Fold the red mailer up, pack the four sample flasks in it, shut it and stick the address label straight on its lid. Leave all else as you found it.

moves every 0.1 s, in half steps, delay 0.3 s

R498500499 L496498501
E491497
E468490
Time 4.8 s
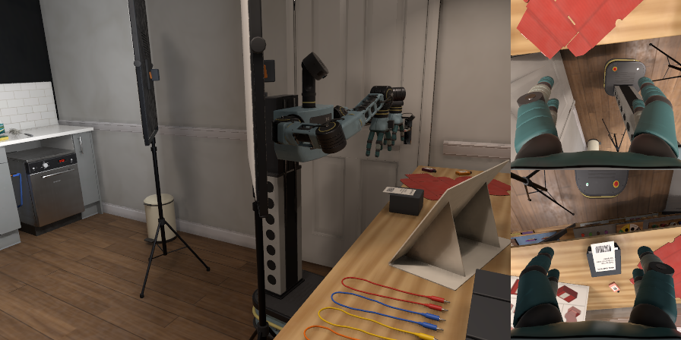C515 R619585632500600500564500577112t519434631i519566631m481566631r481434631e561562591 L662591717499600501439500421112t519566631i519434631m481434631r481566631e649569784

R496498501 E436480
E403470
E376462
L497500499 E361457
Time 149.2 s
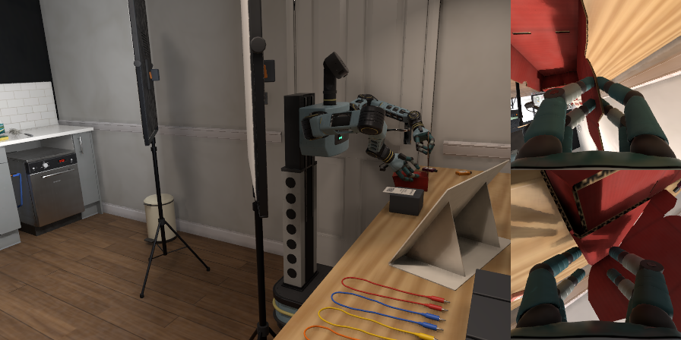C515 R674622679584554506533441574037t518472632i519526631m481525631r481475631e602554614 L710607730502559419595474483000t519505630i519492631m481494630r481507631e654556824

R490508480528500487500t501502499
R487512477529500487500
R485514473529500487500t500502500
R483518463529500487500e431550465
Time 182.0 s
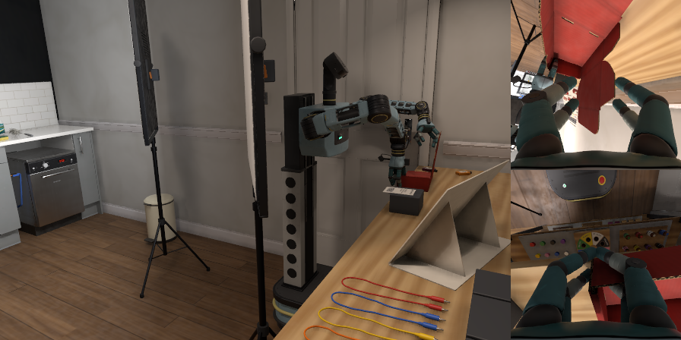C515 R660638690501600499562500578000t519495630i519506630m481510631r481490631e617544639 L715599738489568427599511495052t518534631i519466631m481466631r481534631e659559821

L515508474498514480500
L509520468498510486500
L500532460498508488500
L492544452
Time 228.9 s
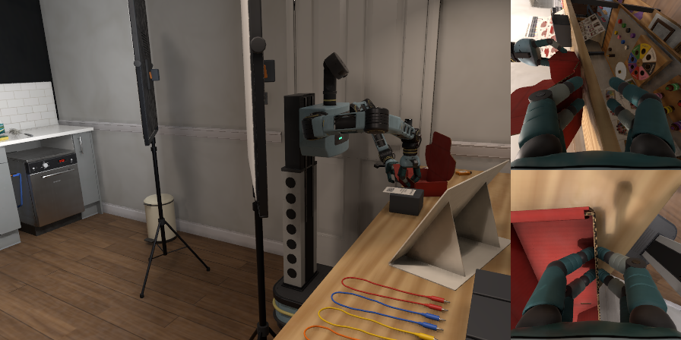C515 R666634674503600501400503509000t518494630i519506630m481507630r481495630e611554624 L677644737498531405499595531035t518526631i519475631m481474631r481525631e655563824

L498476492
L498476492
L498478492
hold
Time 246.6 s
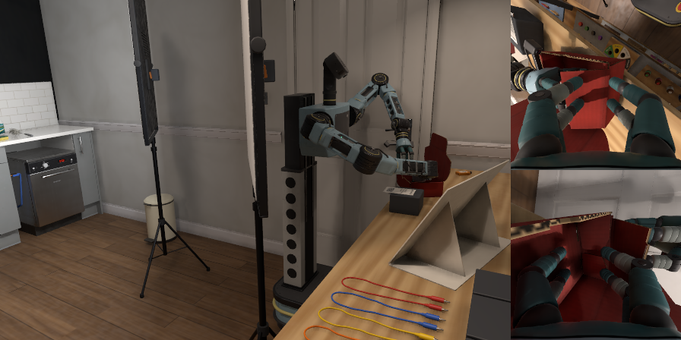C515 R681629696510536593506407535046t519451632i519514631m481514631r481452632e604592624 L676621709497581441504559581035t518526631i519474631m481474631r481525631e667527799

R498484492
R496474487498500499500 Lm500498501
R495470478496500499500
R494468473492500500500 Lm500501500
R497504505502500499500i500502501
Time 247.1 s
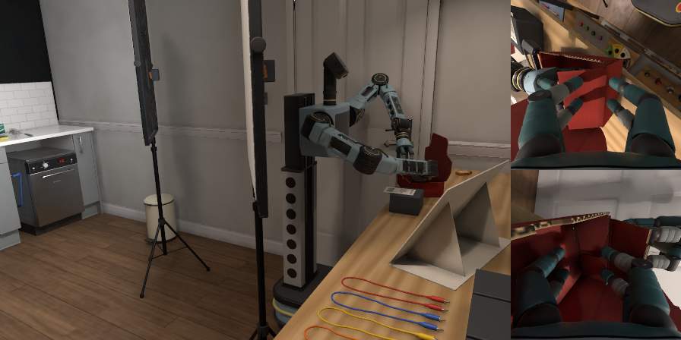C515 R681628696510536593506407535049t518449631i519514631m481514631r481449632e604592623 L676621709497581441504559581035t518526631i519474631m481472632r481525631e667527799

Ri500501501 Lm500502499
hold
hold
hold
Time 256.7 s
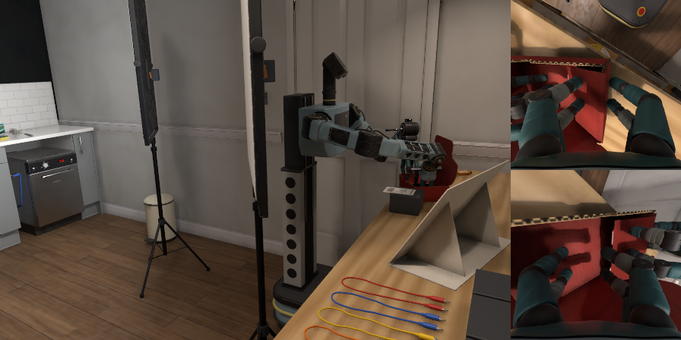C515 R678633668506578563508437577043t519455632i519514631m481514631r481455632e602575615 L675630690500598479505521598035t518526631i519474631m481475631r481525631e664616767

L502510499506500500500m500500501
L502512499508500500500
L502516499510500499500
L502518499510500499500m500499500
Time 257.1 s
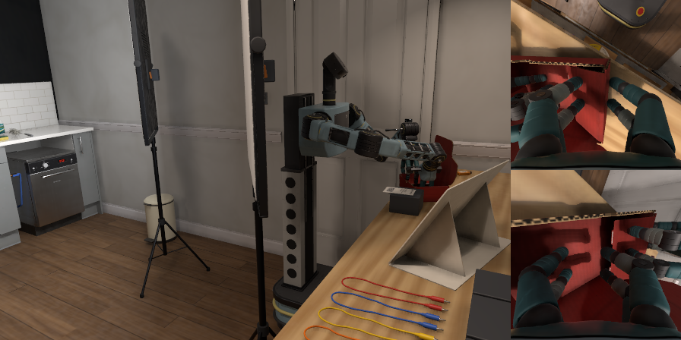C515 R678633668506578563508437577043t519455632i519514631m481514631r481455632e602575615 L675630690500598480505520598035t518526631i519474632m481475631r481525631e664616766

L502516499510500499500i500500499
L502514501
L502514501506500500500i500501499
L505516503508500500500
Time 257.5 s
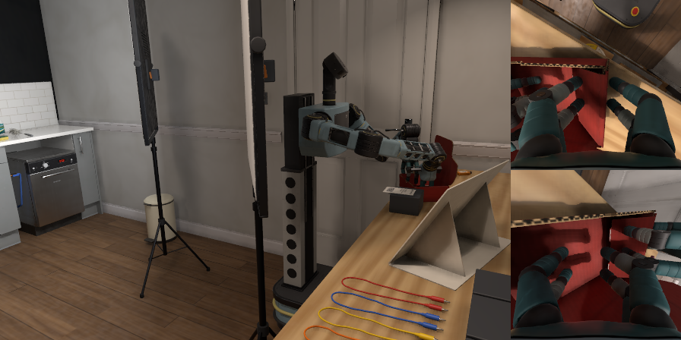C515 R678633668506577563508437577043t519455632i519514631m481514631r481455632e602575615 L675632690501599485505515599036t518526631i519474632m481475631r481525631e665615765

L504514501i500501500
L504510501504500501500
L502506501
Lm500501500
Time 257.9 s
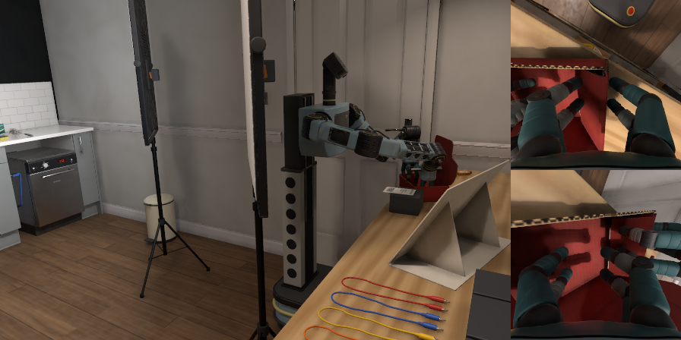C515 R678633668506577563508437577043t519455632i519514631m481514631r481455632e602575615 L675634690501599490505510599036t518526631i519474631m481474631r481525631e665615764

hold
Li500502501
hold
hold
hold
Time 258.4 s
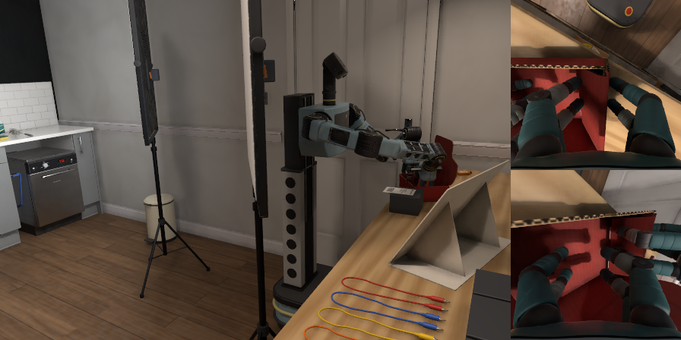C515 R678633668506577563508437577043t519455632i519514631m481514631r481455632e602575615 L675635690501600491505509599036t518526631i519474631m481474631r481525631e665615763

Lm500501500
hold
hold
Li500502499
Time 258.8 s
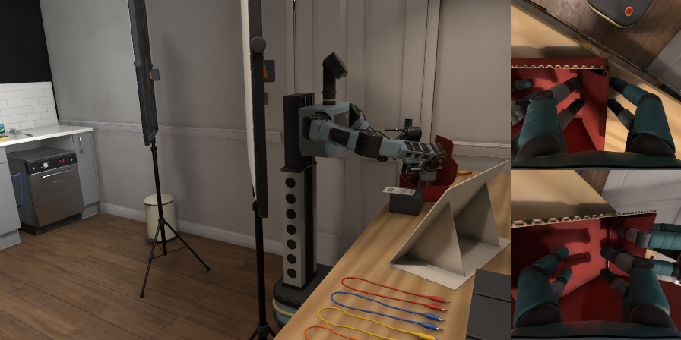C515 R678633668506577563508437577043t519455632i519514631m481514631r481455632e602575615 L675635690501600491505509599035t518526631i519474632m481474631r481525631e665615763

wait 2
L501502504499500496500
L500504506498500492500
L500506508496500487500
L501508510493500485500
L502508512493500483500m500501499e487510527
L500510513493500483500e485512526
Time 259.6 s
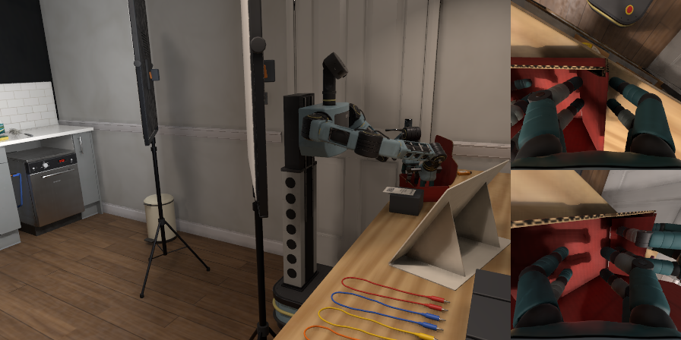C515 R678633668506577563508437577043t519455632i519514631m481514631r481455632e602575615 L675635691503599490505510599035t518526631i519474631m481474631r481525631e665615765

L499508511493500483500
L500506508494500487500m500499500
L500504506497500490500
hold
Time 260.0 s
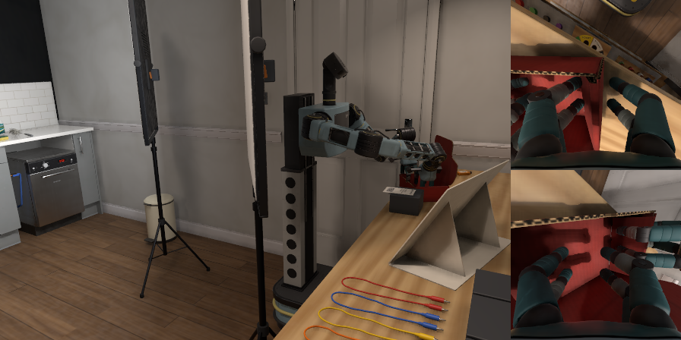C515 R678633668506577563508437577043t519455632i519514631m481514631r481455632e602575615 L676636692511598486506513599035t518526631i519474631m481475631r481525631e664616768

hold
hold
Lt500495500i500501500m500504500r500495500
Li500501500
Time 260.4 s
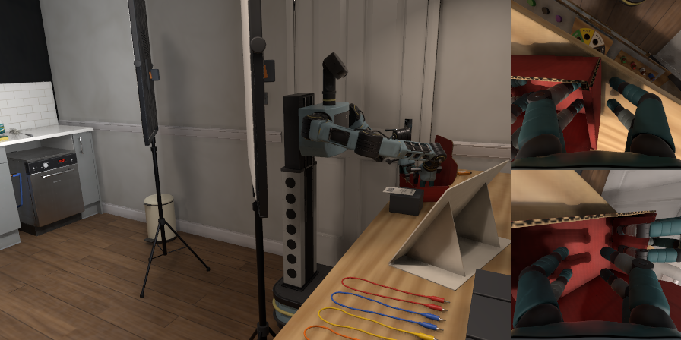C515 R678633668506577563508437577043t519455632i519514631m481514631r481455632e602575615 L676637693518597483507516599036t518526631i519474631m481474631r481525631e663617771

Li500501500m500504500r500495500
Lt500496500i500501500m500499500r500495500
Lt500496500r500495500
Lt500496500r500495500
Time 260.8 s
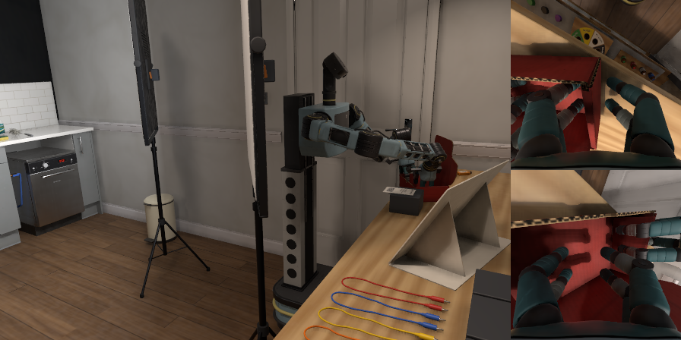C515 R678633668506577563508437577043t519455632i519514631m481514631r481455632e602575615 L676637693518597483507516599032t518522631i519473631m481476631r481521631e663617771

Lt500496500i500501500r500495500
Lt500496500i500501500r500495500
Lt500496500r500495500
Lt500496500i500501500r500495500
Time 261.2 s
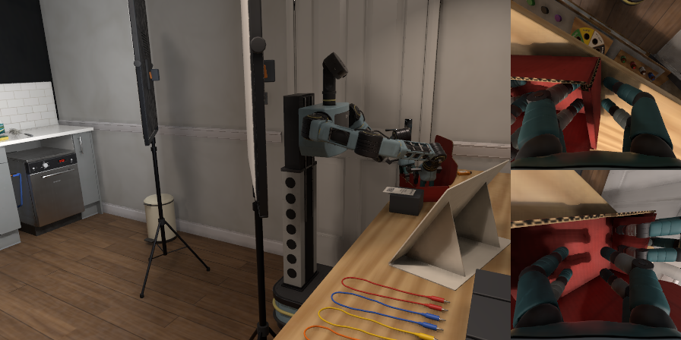C515 R678633668506577563508437577043t519455632i519514631m481514631r481455632e602575615 L676637693518597483507515599028t518517631i519472631m481474631r481515631e663617771

Lt500496500r500499500
Lt500496500i500501500
Lt500496499i500508499m500507499r500492497
Lt500487493i500525492m500524492r500476488
Lt500478487i500539482m500537482r500464476
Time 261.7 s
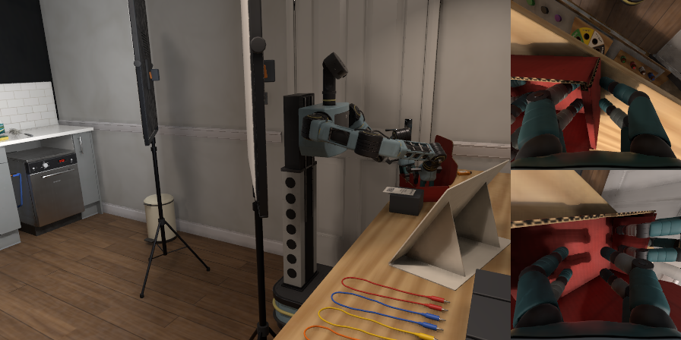C515 R678633668506578563508437577043t519455632i519514631m481514631r481455632e602575615 L676637693518597484507515599024t518512631i519472631m481474631r481512632e663617771

Lt500475484i500541478m500539478r500461471
Li500539479m500537479
Lt500478487i500526486m500528485r500464473
hold
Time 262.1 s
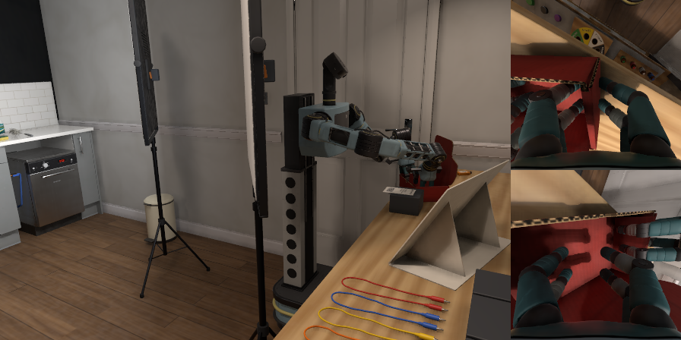C515 R678633668506578563508437577043t519455632i519514631m481514631r481455632e602575615 L676637693518597484507515599014t518509630i519479630m481481630r481509631e663617771

hold
hold
R497508505t500497500r500497500
R497500505t500499500r500499500 L499500496
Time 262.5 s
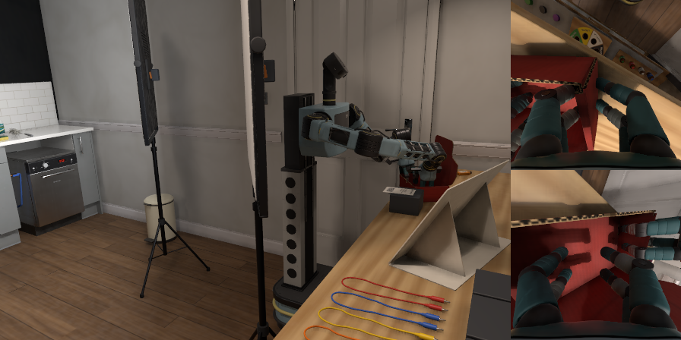C515 R678633668506578563508437577043t519454632i519514631m481514631r481454632e602574615 L676637694518597484507515599003t518505628i519486628m481486628r481505630e663617771

R497492505t500499500r500499500
R496484507t500501500r500501500 L499500496
R498480507504502501500t500501500r500501500 L502500501498502501500t500480487i500528484m500530482
R502480506502506501500t500502499i500513500m500512500r500502499 L506500506498504501500
R507486510502512501500t500504499i500523500m500523500r500504499 L514500512500508500500
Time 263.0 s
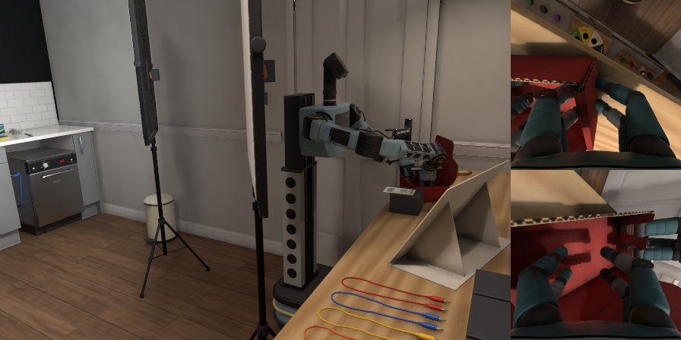C515 R678632668505577564508436577044t519453632i519514631m481514631r481454632e602575614 L676637693518597484507515599003t518504628i519485629m481485629r481505629e663617771

R511490515502520501500t500507499i500521500r500506499 L524500516500512500500
R517492520503526503500t500507500r500507500 L533500519500516500500
R522492523503530503500i500506500 L541498523500520500500
R525494528503534503500m500503500r500503500 L544498528500524500500
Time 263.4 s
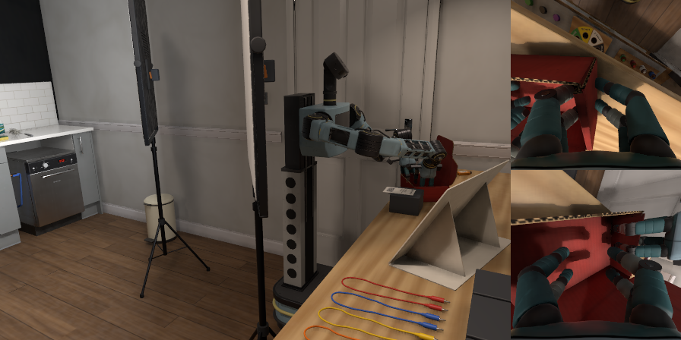C515 R679629669508576564511435575055t519457631i519528631m481527632r481457631e602574614 L678637694518597483510515598003t518504628i519485629m481485629r481504629e663616773

R530494529503536503500e508486506 L549498529500526500500
R532494528503538503500 L553500530500526500500
R533494527503538503500 L555500529500526500500
R533496527503538503500 L553500530500528500500
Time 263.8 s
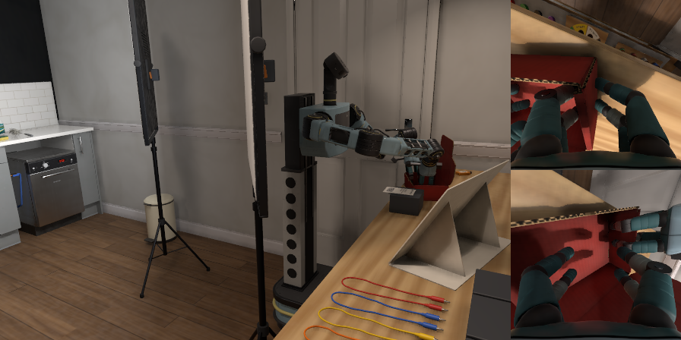C515 R684628673517575563526434571057t519463631i519536631m481536631r481462631e602573614 L685637698515597481522515596003t518504628i519485629m481485629r481504629e665614777

R533496526502538501500 L552498528500528500500
R532498524504536501500 L550498527500526500500
R529498520504534501500 L546498521498522501500
R526500517502530501500 L539498517500520500500
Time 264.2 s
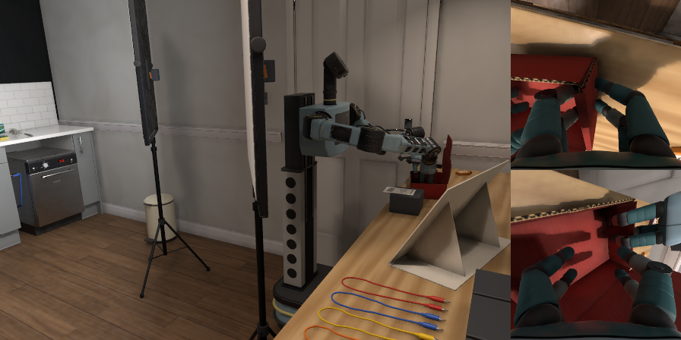C515 R690628677529575559542434562057t519463631i519537631m481537631r481463631e604570615 L694637703512597479537515592003t518504628i519485629m481485629r481504629e667610783

R521498513502526501500 L532498515500518500500t500481489m500532481
R516496510502520501500e512482511 L524498511500512500500
R512496505502516501500 L516500505500508500500
L507500502
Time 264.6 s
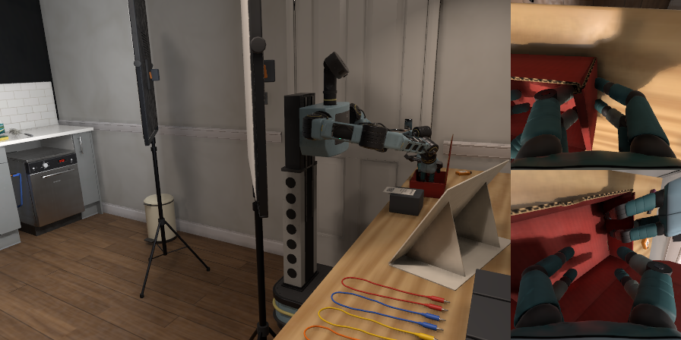C515 R696628680539574554554434552057t519463631i519537631m481537631r481463631e606568617 L701637706508597478549515586003t518504628i519485629m481485629r481504629e669606786

hold
L498498501
hold
hold
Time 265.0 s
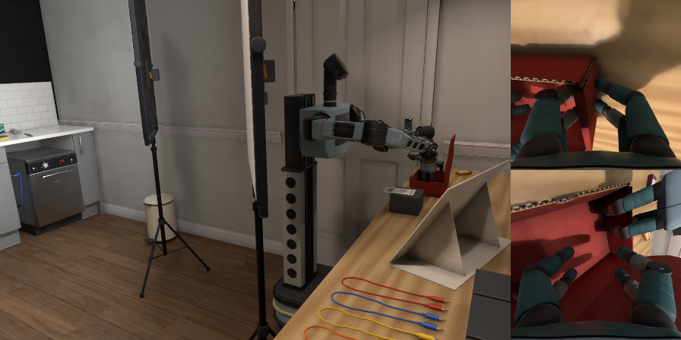C515 R698627681543574552559434546057t519463631i519537631m481537631r481463631e608565619 L704637707507597478553515584003t518504628i519485629m481485629r481504629e670606786

hold
hold
L496498499
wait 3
R504498505500502500500 L496502501
R507498510500504500500 L496504501
R513498515502506499500 L496506501
R516498518502506501500 L496510501
